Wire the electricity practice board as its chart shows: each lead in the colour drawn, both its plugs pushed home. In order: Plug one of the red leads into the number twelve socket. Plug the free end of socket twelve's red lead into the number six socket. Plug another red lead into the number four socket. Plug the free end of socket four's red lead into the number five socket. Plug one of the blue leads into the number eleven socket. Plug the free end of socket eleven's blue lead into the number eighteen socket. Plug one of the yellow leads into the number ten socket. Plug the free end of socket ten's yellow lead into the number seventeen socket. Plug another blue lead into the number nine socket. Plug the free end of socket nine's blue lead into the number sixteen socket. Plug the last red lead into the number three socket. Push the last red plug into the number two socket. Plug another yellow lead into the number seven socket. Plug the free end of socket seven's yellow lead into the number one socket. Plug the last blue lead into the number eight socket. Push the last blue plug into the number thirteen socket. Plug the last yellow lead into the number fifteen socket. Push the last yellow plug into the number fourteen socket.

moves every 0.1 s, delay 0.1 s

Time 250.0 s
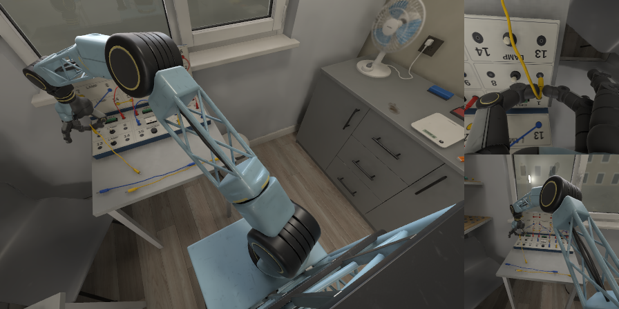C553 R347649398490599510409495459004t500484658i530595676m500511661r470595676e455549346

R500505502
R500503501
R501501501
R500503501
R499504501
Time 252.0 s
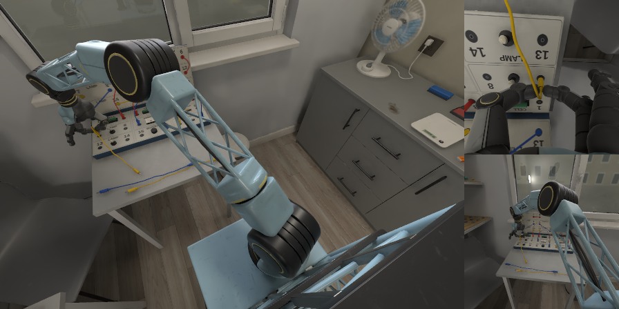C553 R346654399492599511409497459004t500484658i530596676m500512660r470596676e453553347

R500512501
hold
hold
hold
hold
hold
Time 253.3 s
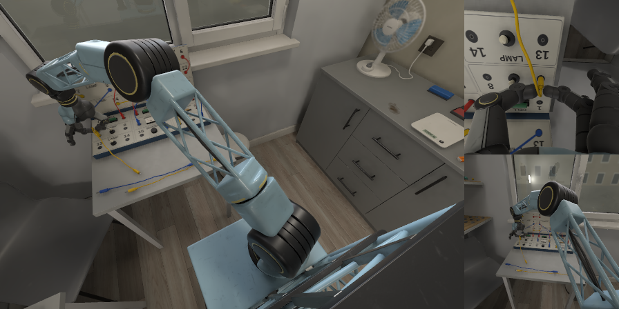C553 R346652398492599510409497459006t500483658i530595676m500512660r470594676e453552346

R517460491498500502500t500493500i500516492m500508500r500516491
R531464485497500501500t500495500i500517490r500517491
R543476481496500499500i500516489r500516490
R551490478495500498500i500515489r500513491
R555499476495500497500i500510492r500511491
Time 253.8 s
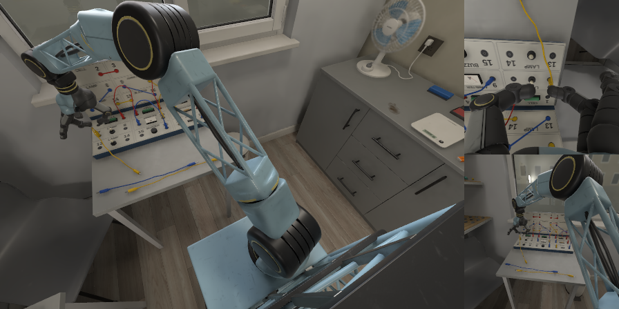C553 R361636391491599506409494459020t500477658i530615665m500520660r470614665e467537342

R557504474495500497500i500507494r500508493
R556505474495499497500
R548503478495500498500i500503498
R534502485496500498500r500501499
R518501493
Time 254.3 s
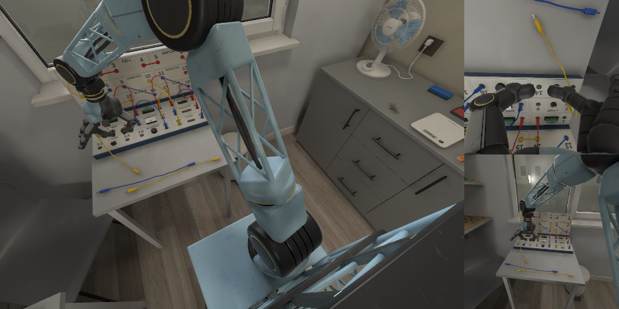C553 R389638379494600499409494459021t500476658i530625656m500521660r470624657e486520335

hold
hold
hold
hold
R502504494495496498500t500501500m500499500
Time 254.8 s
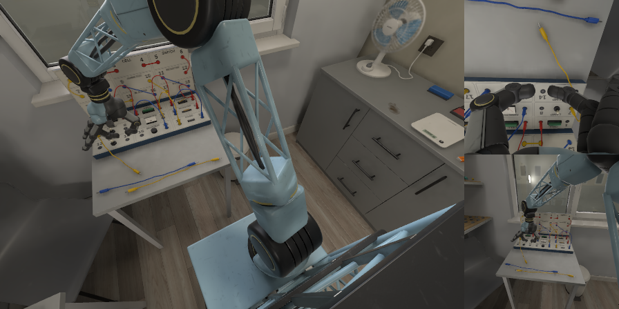C553 R392638378495600498409495459021t500476658i530625657m500521660r470624657e489519334

R504509486489490495500t500503499i500497502m500496498r500497503
R506518478482484491500t500501500i500499500m500499500r500501500e482523525
R507525469476478487500t500501500i500501499e465531522
R508532464476476485500e458537521
R508534464480478485500
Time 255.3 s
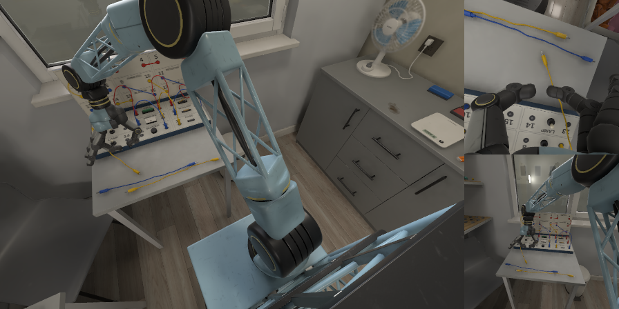C553 R396648364518593468425492434018t500478657i530625656m500519660r470625657e477531344

R508528473487485489500
R505520483494492494500
R503510491
hold
hold
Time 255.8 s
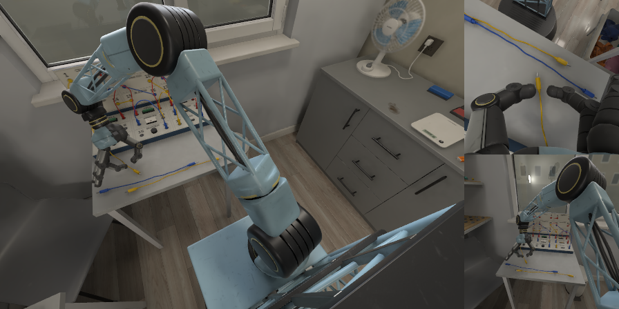C553 R398657355533586461435491424018t500478658i530625656m500519660r470625657e469539348

hold
hold
R501507500
R501515500
R501520500
R501521501
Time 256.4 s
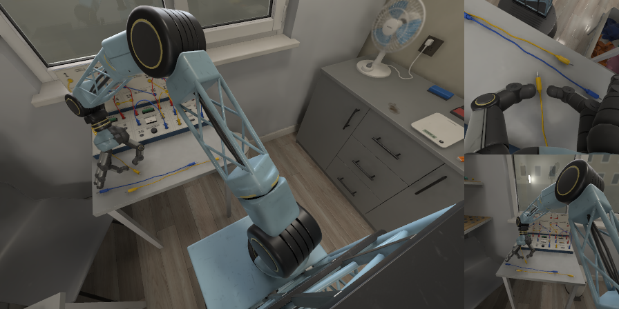C553 R398661355533586461435491425018t500478658i530625656m500519660r470625657e469540349

R501517501
R501512500
hold
R500501500
Rt500500501
hold
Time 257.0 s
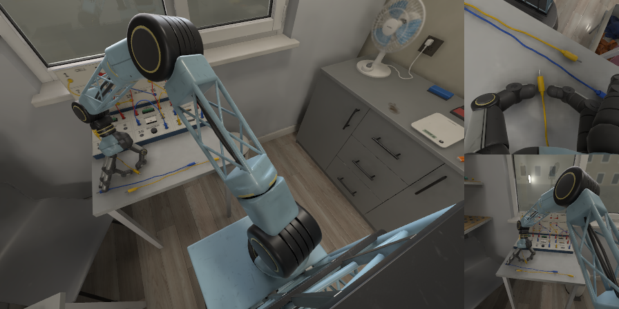C553 R398668355533586461435491425018t500478657i530625656m500519660r470625657e467544351

hold
R499501500t500502501m500497500
R498501500t500504500m500495500
hold
Rt500504500m500495500
Rt500503501m500495500
Rt500503501m500495500
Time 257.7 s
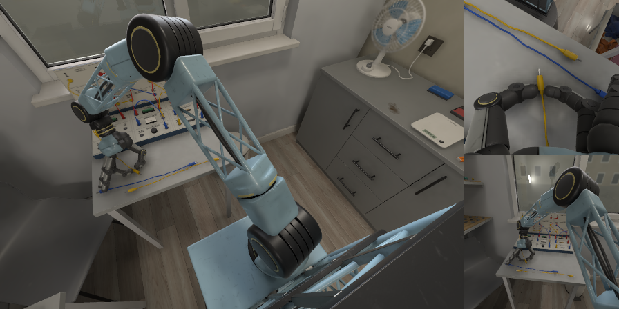C553 R398668356533586461435491425008t500482657i530625656m500514660r470625657e466544351

Rt500503501m500495500
R500500499t500500499i500498501m500497498r500499501
R500497499t500501498i500496504m500496497r500497503
R499491500500501501500t500504498i500494505m500494497r500495504
R494476501503502504500i500493506r500494505
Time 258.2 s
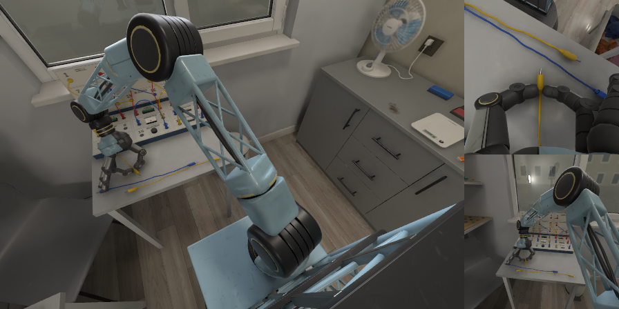C553 R398667355533586461435491425005t500483658i530623658m500511659r470624658e467544351

R488463500506503507500t500505498i500492506m500494498r500493506
R479456499512506512500i500495504r500492506e523465477
R472454500517510516500i500497502r500492506
R464455502521512519500t500505497i500498501m500492496r500492506
R458460504524512520500t500506497i500498501m500491495r500492505
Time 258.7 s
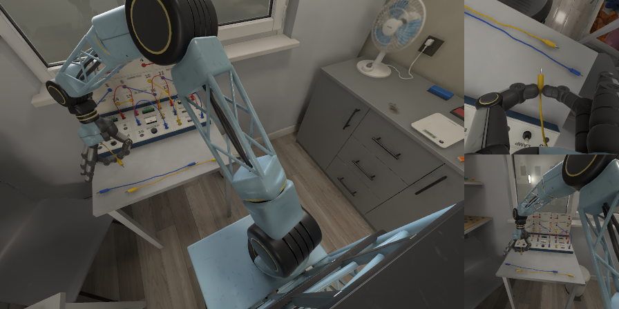C553 R387646356511597478428492431004t500483658i530611668m500511660r470612667e476529341

R458471515523511518500t500507496i500496503m500490494r500493505
R461481528520508515500i500494504m500489494r500497502
R464492542516505512500t500508495i500495503m500488493r500497501
R467499550513503509500i500501499m500487493r500502498
R468503555512502508500t500509495i500501499m500486492
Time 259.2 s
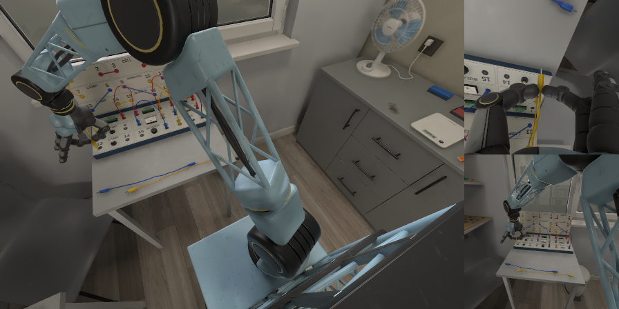C553 R365635370483598513420494441004t500484658i530604673m500511660r470603673e477520326

R467504556511502508500i500499501r500507496
R466503555511502508500i500496502r500506496
R466504555512502508500
R468505553512502508500i500501499
R471507550511501507500i500498501
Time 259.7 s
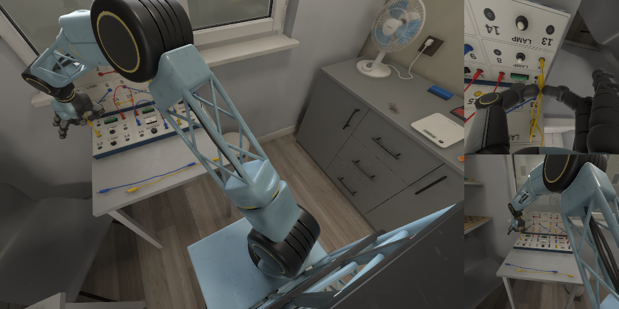C553 R347636400472590532418494443004t500483658i530602673m500511661r470604673e466531333

R478512542509501506500i500496502
R485518530508501505500i500496502
R491522519506500504500
R495523513504500503500i500498501m500485492
R497520510503500502500
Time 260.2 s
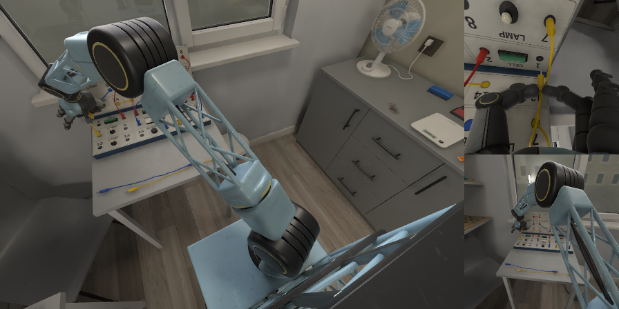C553 R337644417465583543418494444004t500483658i530600674m500511661r470603673e456541337

R497513505t500508496i500497501m500488494
R499507502502500501500t500505498m500492496r500504497
hold
Ri500497501r500505497
Rt500506497i500498501
